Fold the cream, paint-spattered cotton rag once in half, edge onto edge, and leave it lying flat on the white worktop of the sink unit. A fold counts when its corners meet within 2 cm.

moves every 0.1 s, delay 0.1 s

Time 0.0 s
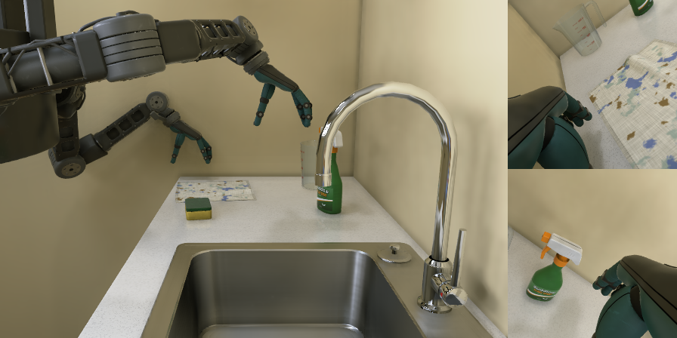C513 R516527524500600500600500502096t515488623i521606624m504606625r487607622e448488442 L446572627500600501400500498096t515512623i521394624m504394625r487393622e346569615

hold
Le505506494
Le514515484
Le521520475
Le524520472
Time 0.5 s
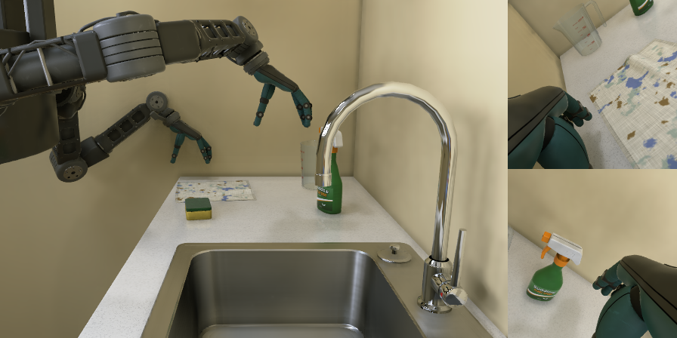C513 R516527524500600500600500502096t515488623i521606624m504606625r487607622e448488442 L445572627500600501400500498096t515512623i521394624m504394625r487393622e350574610

Le523517475
hold
hold
hold
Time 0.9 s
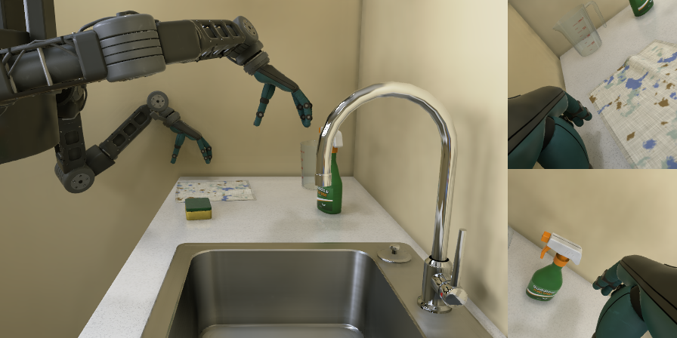C513 R516527524500600500600500502096t515488623i521606624m504606625r487607622e448488442 L445572627500600501400500498096t515512623i521394624m504394625r487393622e356578603

hold
hold
R493509505t500505501i500495501m500494500r500494500 L508498494500501500500t500495501i500505501m500506500r500506500
R486519512500499500500t500511501i500488501m500488500r500488500 L516497488500503500500t500489501i500512501m500512500r500512500
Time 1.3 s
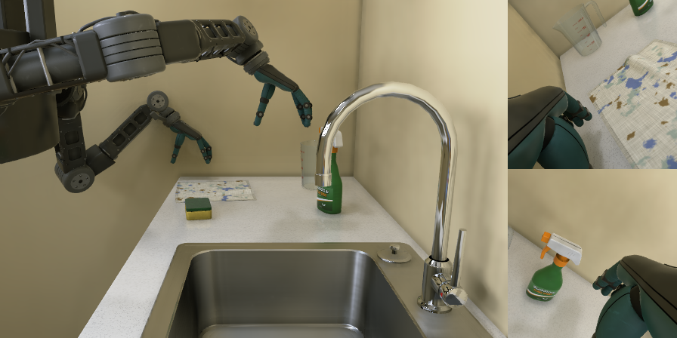C513 R515528524500600500600500502096t515489624i521604625m504605625r487605622e448488442 L446572626499600501400499499096t515511623i521396625m504395625r487395622e357578604

R478531518500498500500t500513501i500486501m500488500r500488500 L525496481500504499500t500487501i500514501m500512500r500512500
R474536521t500512500i500489500m500488500r500488500 L529497477500504499500t500488500i500511500m500512500r500512500e523500503
R471540523500498500500t500512500i500489500m500488500r500488500 L532497474500504499500t500488500i500511500m500512500r500512500e527500502
R470541524t500501500i500501500m500499500r500494500 L533498473500504500500t500499500i500499500m500501500r500506500
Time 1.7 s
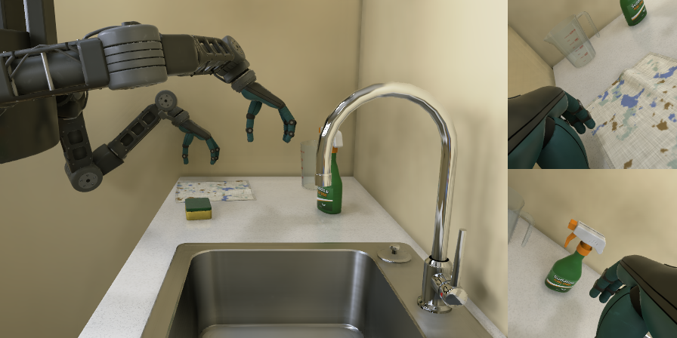C513 R505541533501600500600499504066t515506624i521587626m504588625r488588622e449493445 L457571617500600501400500504066t515494624i521413626m504412625r488412622e365578605

R470542525500498500500t500506500i500497500m500499500r500494500 L534498474500504499500t500494500i500503500m500501500r500506500
R469542525t500504500i500496500m500495500 L534499473500504499500t500496500i500504500m500505500
R470541524500499500500t500504500i500497500m500495500 L533500473499503499500t500496500i500503500m500505500
R470541523500499500500t500502500i500497500m500495500 L533501473499503500500t500497500i500503500m500505500
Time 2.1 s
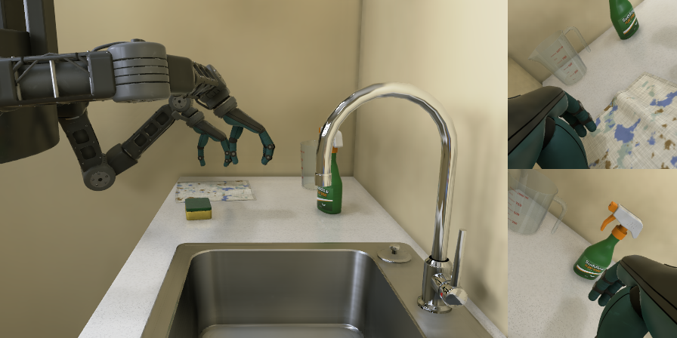C513 R493558543501600500600499506058t515511625i521583626m504583625r488582622e449500451 L471571606500600500400500509058t515489625i521417626m504417625r488418622e377577606

R472537522t500505500m500499500 L531505476t500495500m500501500
R475534520t500501500m500499500e498525518 L527508478500502499500t500499500m500501500e513500497
R481527516t500505500i500498500m500498500e497530514 L521509483t500496500i500503500m500502500e513501491
R485520512t500499500i500499500m500499500e497528510 L515507488t500501500i500501500m500501500
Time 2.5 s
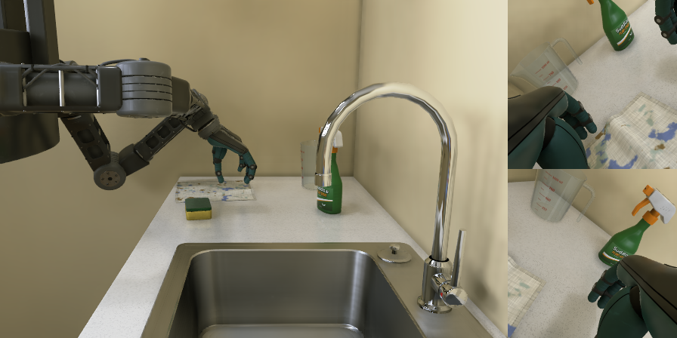C513 R483572551501600500600499507053t515514625i521581626m504582625r488582622e449509458 L481573598501600500401501512052t515486625i521419626m504418625r488418622e385576604

R492510506e498516506 L509504492
R498504502e499507501
Re500501500 L500500500
R500501500500499500500 Lt500501500
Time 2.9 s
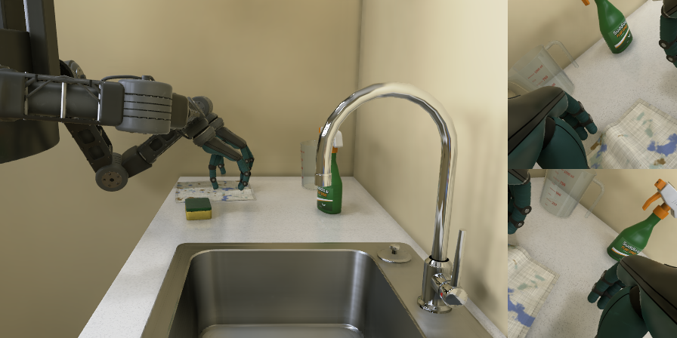C513 R481574552501600500600499506053t515513625i521581626m504581625r488582622e448513460 L484574596501600500401501512053t515487625i521419626m504419625r488418622e386577603

hold
hold
B500500505
B500500519
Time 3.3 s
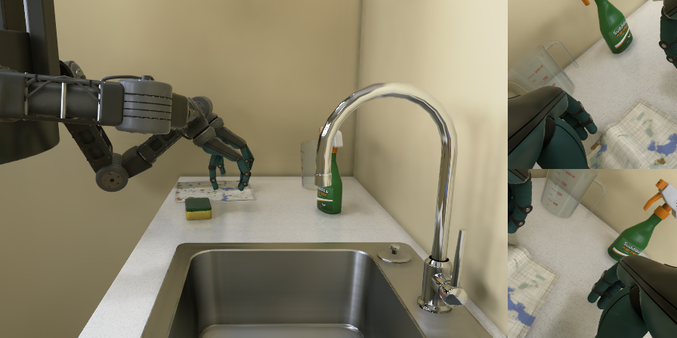C513 R481574553501600500600499508053t515513625i521581626m504581625r488582622e448513460 L483574596501600500401501512053t515487624i521419626m504419625r488418622e386577603

B500500538
B500500553
B500500557
B500500548
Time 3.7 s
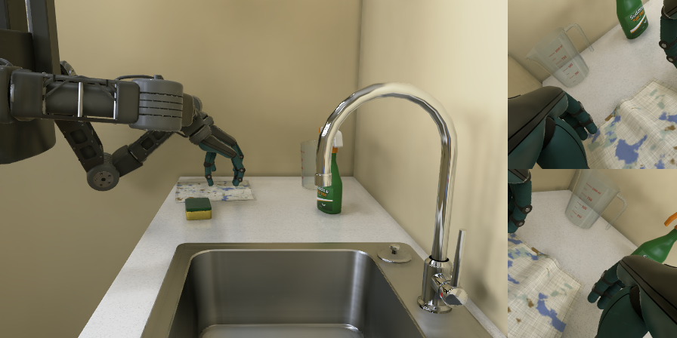C513 R474574568501600500598499520053t515513625i521581626m504581625r488582622e454513471 L471574611501600500400501499053t515487624i521419626m504419625r488418622e374577606

B500500530
hold
hold
hold
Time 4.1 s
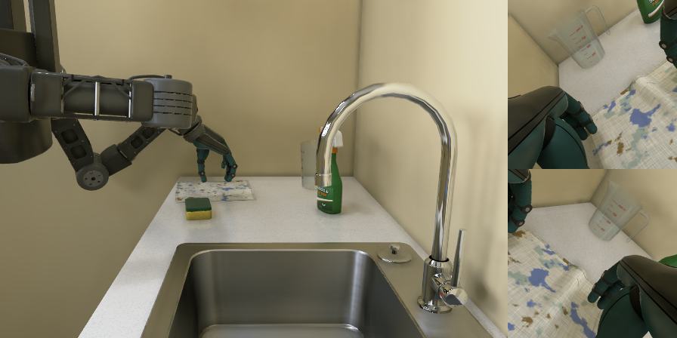C513 R471574574501600500597499525053t515513625i521581626m504581625r488582622e456513477 L466574617501600500400501494053t515487624i521419626m504419625r488418622e368577606

hold
hold
R500502500 L500502500
R500510498 L500510499
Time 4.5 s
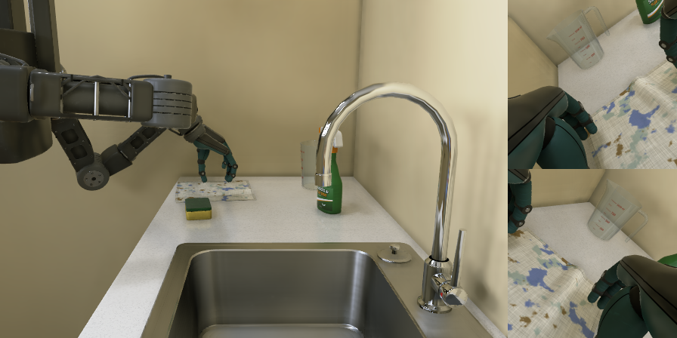C513 R471574574501600500597499525053t515513625i521581626m504581625r488582622e456513476 L466574617501600500400501494053t515487624i521419626m504419625r488418622e369577606

R500520497 L500520499
R499525497 L500525499
R499523498 L500524500
R500519499 L500520500
